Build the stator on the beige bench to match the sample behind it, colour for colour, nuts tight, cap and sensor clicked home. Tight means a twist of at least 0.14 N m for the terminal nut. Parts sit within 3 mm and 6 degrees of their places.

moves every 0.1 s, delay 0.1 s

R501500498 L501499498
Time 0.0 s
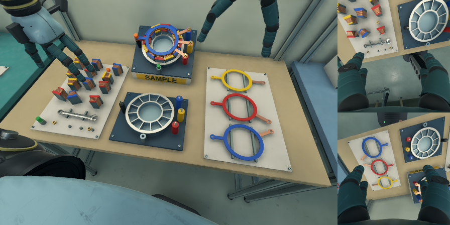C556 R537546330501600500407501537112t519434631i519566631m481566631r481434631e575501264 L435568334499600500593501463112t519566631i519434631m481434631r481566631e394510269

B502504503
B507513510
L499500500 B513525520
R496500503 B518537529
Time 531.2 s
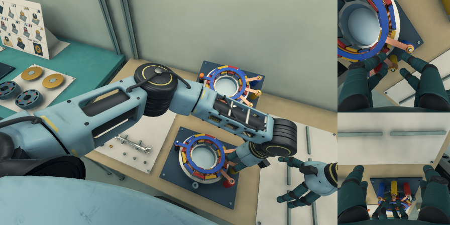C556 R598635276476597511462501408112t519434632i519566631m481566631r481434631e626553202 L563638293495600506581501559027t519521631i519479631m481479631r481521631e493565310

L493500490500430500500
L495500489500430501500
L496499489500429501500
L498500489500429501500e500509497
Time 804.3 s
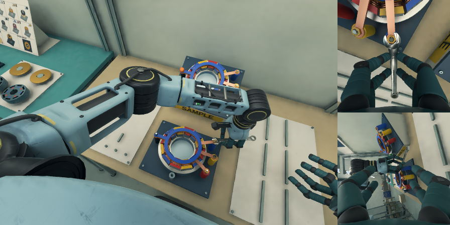C556 R598615280445525580515597480069t519457631i519543631m481542631r481458631e622538191 L560640313500600499498501600009t519512631i519487631m481489631r481512631e484570315

hold
L499499498
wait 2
L499499497500503500500
L499499496500505500500
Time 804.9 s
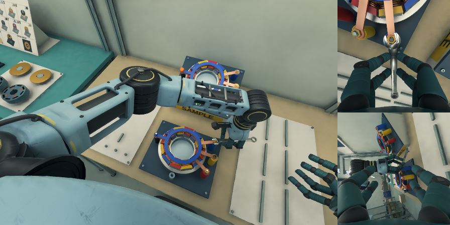C556 R598615280445525580515597480069t519457631i519543631m481542631r481458631e622538191 L560640313500600499500501600009t519512631i519487631m481489630r481513631e485570315

L499499494500509500500
L499499493500511500500
L499499493500512500500
L499499492500512500500e502496500
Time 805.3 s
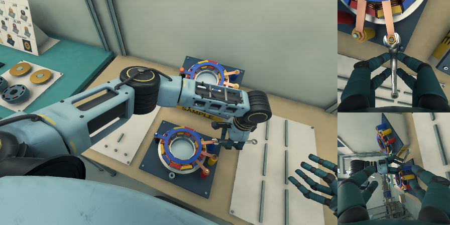C556 R598615280445525580515597479069t519457631i519543631m481542631r481458631e622538191 L560640312500600499507501600009t519512631i519487631m481489630r481513631e485570315

L499499493500511500500
L499499494500509500500
hold
hold
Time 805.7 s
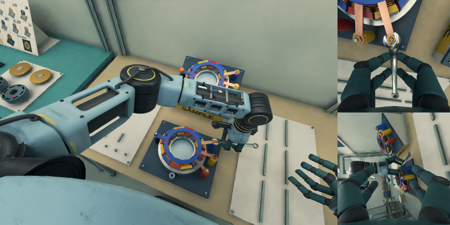C556 R598615280445525580515597479069t519457631i519543631m481542631r481458631e622538191 L560640311500600500519500598009t519512631i519487631m481489630r481513631e485569315

Lt499486494i500524488m500519491r500476488
hold
hold
L499499496499503499500
L498499495499505499500
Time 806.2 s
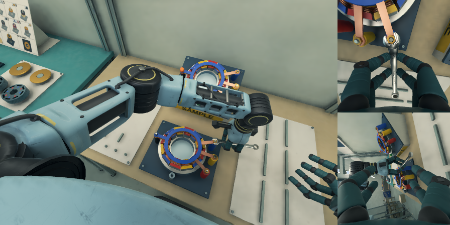C556 R598615280445525580515597479069t519457631i519543631m481542631r481458631e622538191 L560640310500600500521500598009t518512631i519487631m481489631r481513631e485569315

L498499494499509500500
L498499493500511500500
L498499493500510500500
L498499494500508500500
